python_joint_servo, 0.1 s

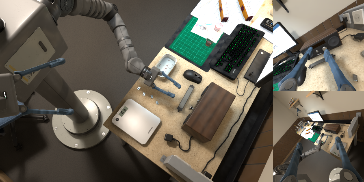R joints 87 43 -26 144 -122 105 44, 351 -63 572, 55 71 -45, 57 -71 -41, 124. L joints 8 44 -38 108 -35 -44 -120, 617 281 115, 99 -3 -12, -10 -76 -64, 42. Camera 625 -154 1092, -17 32 -93, 87 49 1
right.servo_j([1.511, 0.747, -0.456, 2.510, -2.136, 1.824, 0.764])
right.gripper.move(0.124)
left.servo_j([0.143, 0.775, -0.669, 1.881, -0.605, -0.764, -2.086])
left.gripper.move(0.042)

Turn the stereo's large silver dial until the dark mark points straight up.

right.servo_j([1.509, 0.747, -0.453, 2.510, -2.135, 1.823, 0.763])
left.servo_j([0.257, 0.625, -0.718, 1.816, -0.360, -1.050, -2.298])
